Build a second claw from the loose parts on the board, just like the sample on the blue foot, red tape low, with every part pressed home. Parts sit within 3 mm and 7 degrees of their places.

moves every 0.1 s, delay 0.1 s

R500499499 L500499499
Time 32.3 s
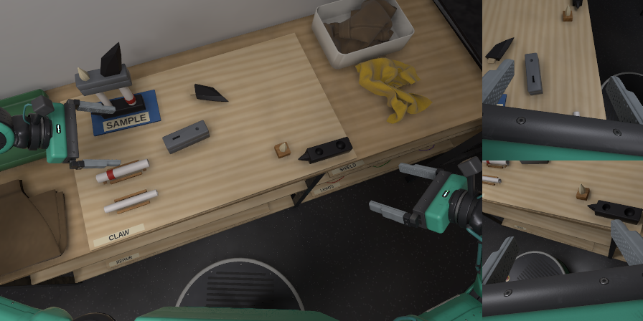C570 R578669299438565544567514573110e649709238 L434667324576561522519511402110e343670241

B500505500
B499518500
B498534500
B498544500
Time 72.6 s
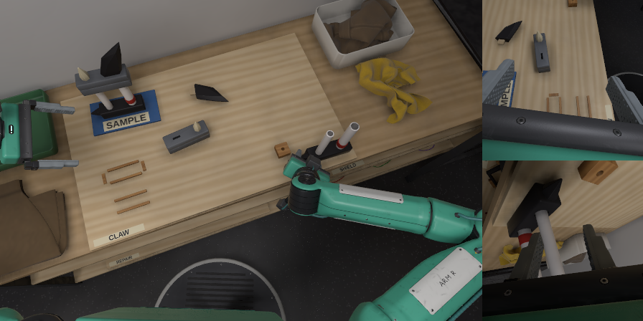C570 R549723334521571568411485543047e626666272 L412667323576561522519511402110e321670241

R461495518502496529503
R461497517499496529500
R461498516495495528503
R461499515492495528500e495503507
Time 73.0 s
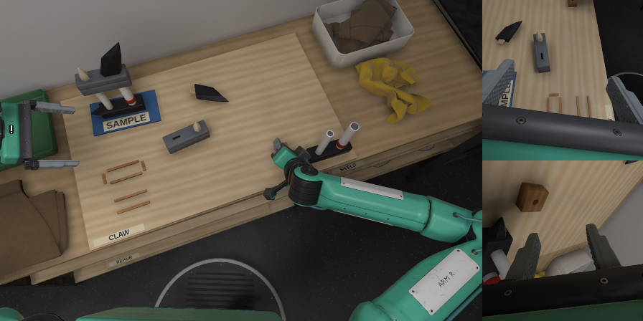C570 R530721341485570570425446538054e625670272 L412667323576561522519511402110e321670241

R461499514489495527504e492502511
R462500514486495525500
R462501513483495524503
R463502513480495522500
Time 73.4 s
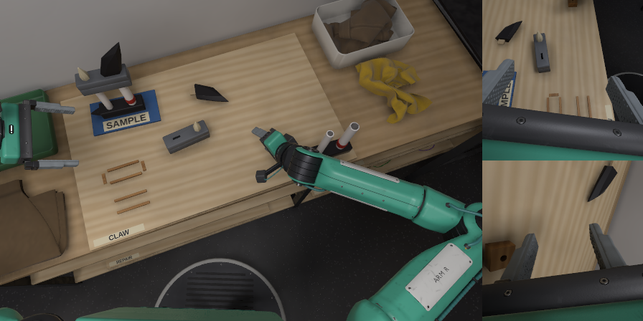C570 R514721347455569557446428544061e622672276 L412667323576561522519511402110e321670241

R464501513478495519503
R465501513477495516500
R466502511476495513500
R466504510474495510500
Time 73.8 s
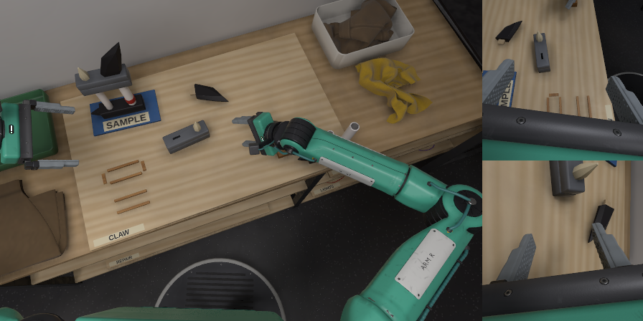C570 R498722353433568531462433564067e613673286 L412667323576561522519511402110e321670241

R467504510473495508500
R467504510472495505500
R469505509472495501505
R470506509472495498500
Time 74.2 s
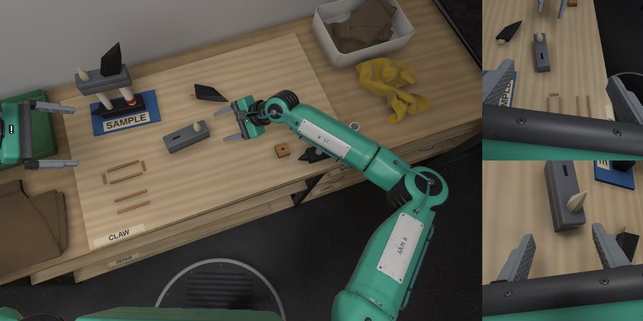C570 R484724358425566499463459583067e597680298 L412667323576561522519511402110e321670241

R472506508474495496500
R478504506480496495497
R486502504486497495500
R494501502493499497500
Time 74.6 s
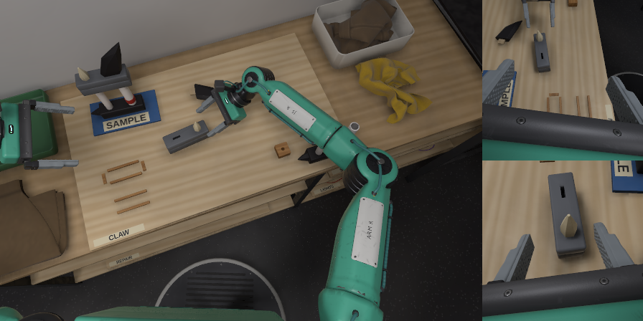C570 R472727361429564470456493589069e573682309 L412667324576561522519511402110e321670240

hold
hold
hold
hold
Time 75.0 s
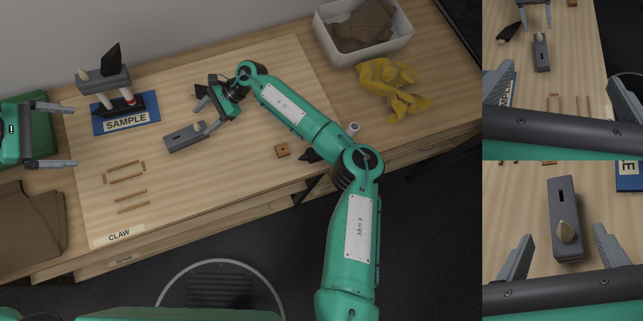C570 R470728362431564465455500589069e568681310 L412667323576561522519511402110e321670241

hold
R497507498
R493516496
R489521494
R487521493501501500500
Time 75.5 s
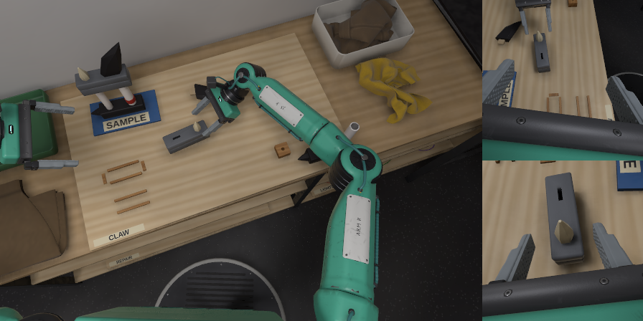C570 R469731361432564465455500589069e567683310 L412667323576561522519511402110e321670240

R486519493
R486516492
R487513492
R489511493
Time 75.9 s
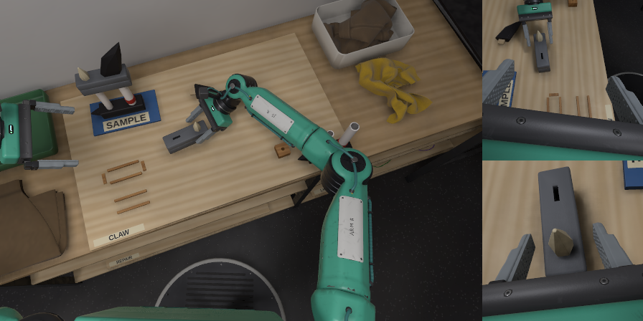C570 R463739359431564466455500589069e563688310 L412667323576561522519511402110e321670240

R494506496
hold
hold
R501499499500500500460
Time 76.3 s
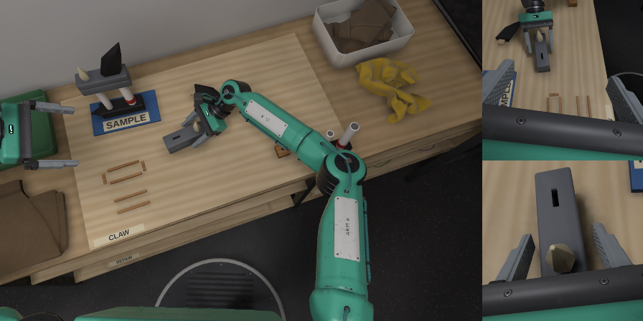C570 R460743357431564466455500589069e561689310 L412667323576561522519511402110e321670241

R501499499500500500460
R500499499500500500460
R500499499500500500460
R501499499500500500490
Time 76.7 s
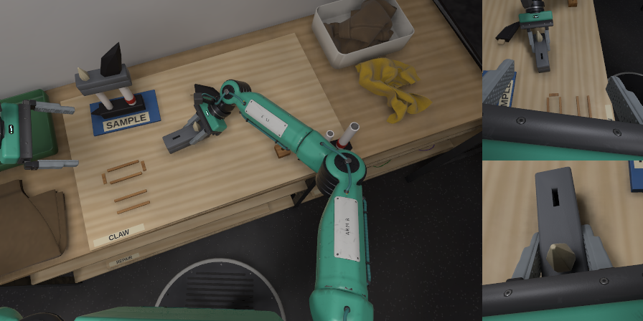C570 R460743357431564466455500590043e561689310 L412667323576561522519511402110e321670241

R501499498500500500490
R501499498500500500490
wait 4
R501489499
R502478499
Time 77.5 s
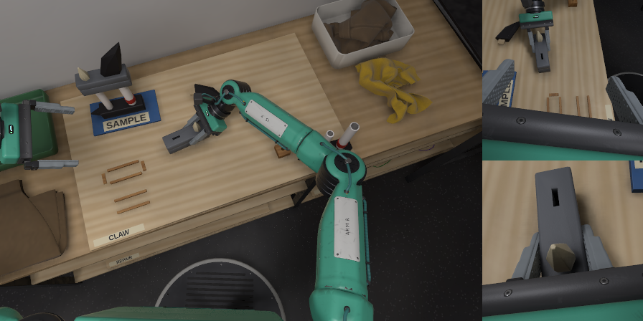C570 R460743357432564466455500589043e561689310 L412667323576561522519511402110e321670241

R505471500500505500500e513483502
R509471501500510500500
R516476502500518500500
R521481503500524500500
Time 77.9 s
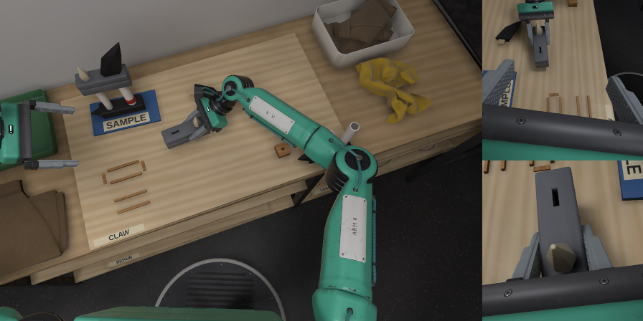C570 R461733357430565471462500592043e567683310 L412667323576561522519511402110e321670241

R524483504500527501500
R525483505500528501500
R525484505500528500500
R526485504500528500500
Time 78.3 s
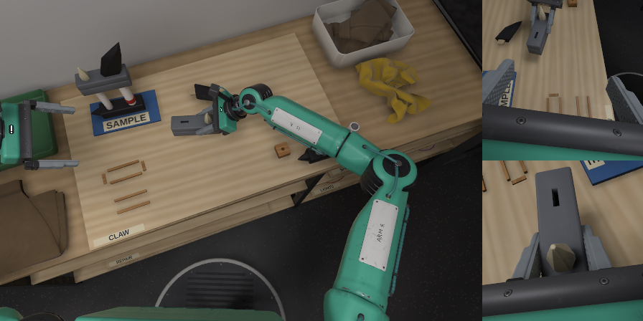C570 R469727359424565495493500600043e586676305 L412667323576561522519511402110e321670240

R525486503500526500500e522454491
R525487503500525500500e514449493
R524487503499524500500e511458492
R523489502499523500500e510482492
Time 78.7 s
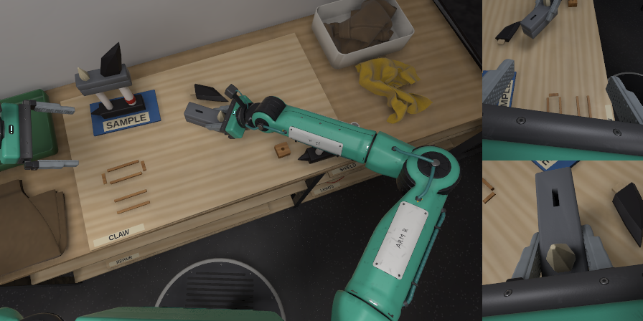C570 R481720362429565528537499593043e596657301 L412667323576561522519511402110e321670240

R523490502499523500500e516503489
R526487503500525500500e516513489
R530487504500528500500e516517489
R531486504501529501500e511516492
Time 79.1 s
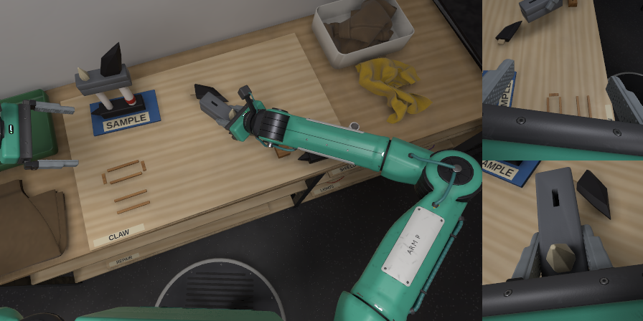C570 R489716363440565547562500579043e603655296 L412667323576561522519511402110e321670241

R531487503501529501500e507510495
R532487502501529500500
R532487502500529500500
R532488501500529500500e497493503
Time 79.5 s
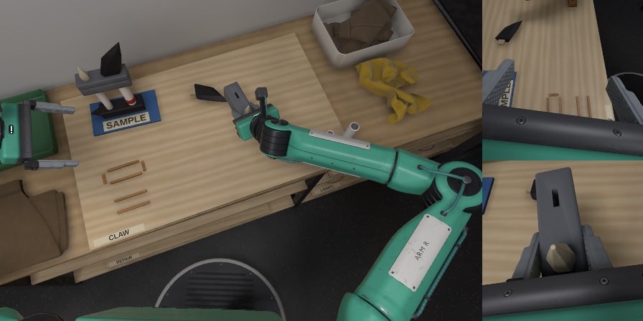C570 R502711365464564568588500547043e607660293 L412667323576561522519511402110e321670241

R533489500500528500500e493490505
R533489499499528499500e493491506
R533490498499529500500e489495508
R533490498500529500500e490495508
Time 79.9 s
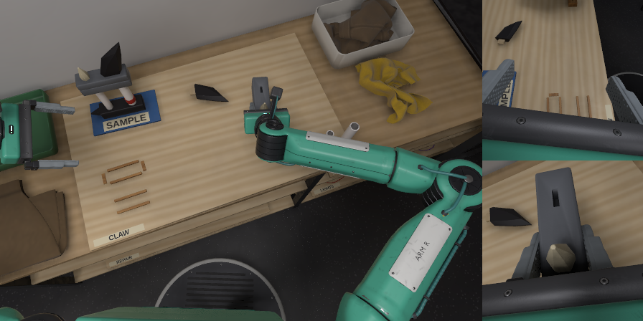C570 R517705366498564577600500503043e606657294 L412667323576561522519511402110e321670241

R533492498499529499500e490497508 Le501503503
R533490498499529500500e489495508
R533491496499529500500
R533491496499529499500
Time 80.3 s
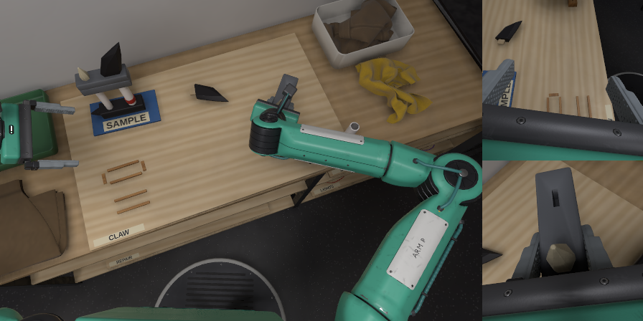C570 R531701365529564571592501461043e602655296 L412667323576561522519511402110e321670241

R533492495499529499500e490490507
R532493494499528500500e489480506
R531492494499528500500e489475505
R530493494499528500500e489475504
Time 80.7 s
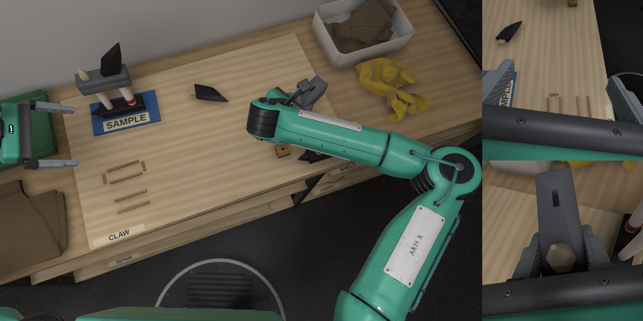C570 R545698364555564553569500427043e599651298 L412667323576561522519511402110e321670241

R529493495500526500500e489475503
R523494495500521500500e490478502
R516495496500514500500e491484502
R508497497500507500500e495492501
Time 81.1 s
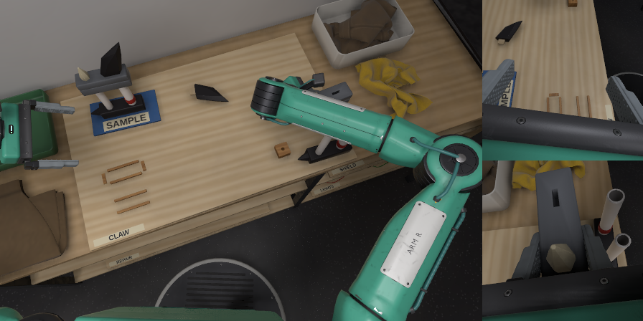C570 R556695363571564529538500408043e595640299 L412667323576561522519511402110e321670240

hold
hold
R502499498
R506500491e504494496
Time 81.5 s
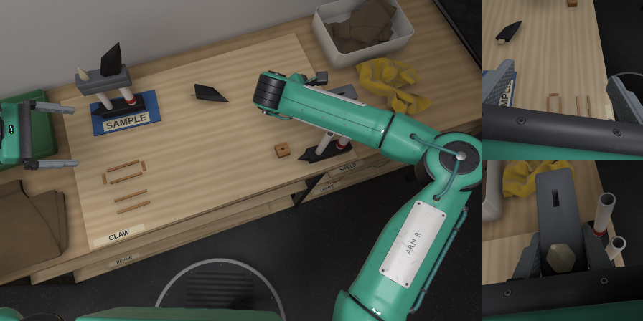C570 R558695362573564525532500405043e594638299 L412667323576561522519511402110e321670241

R512500483500501500500e508486491
R517499476e511479486
R520499473e515482483
R519501474e517492484
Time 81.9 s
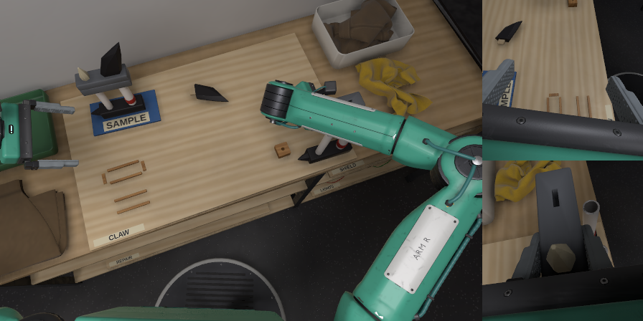C570 R563695355573564524532500405043e598633295 L412667323576561522519511402110e321670240

R515503479499501501500e515500488
R511506486
R507507491
R503505495
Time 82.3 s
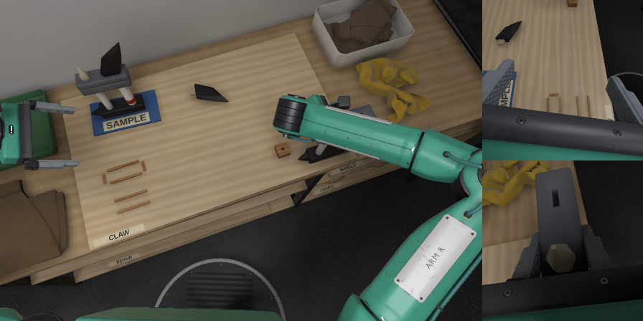C570 R569697348572565523531500405043e604631290 L412667323576561522519511402110e321670240

hold
hold
hold
R501501498
R501503498
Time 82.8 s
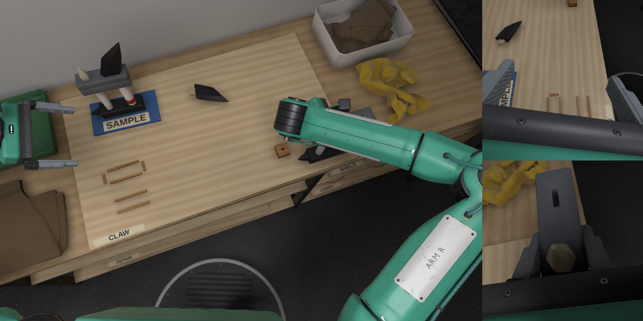C570 R569698347573565523531500405043e605632289 L412667323576561522519511402110e321670240

R501503499
R501502499
R501502499
R501502499
